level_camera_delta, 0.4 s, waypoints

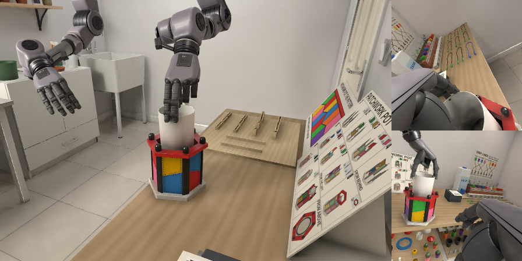R -365 243 742, 46 89 -2, 43 -24 -87, 96, tips 15 -12 123, 26 105 124, 5 106 125, -16 106 122, -40 102 103. L -46 203 606, -1 100 1, 12 0 99, 87, tips 14 4 125, 25 -98 127, 5 -96 125, -12 -43 56, -28 -40 51. Base. Camera 426, 1 39 92, 100 -2 0

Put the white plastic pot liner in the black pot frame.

R500500500t500500500i500500500m500500500r500500500 L499511499500500500485t500492501i500501501m500508500r500500500l500501501 B500500500
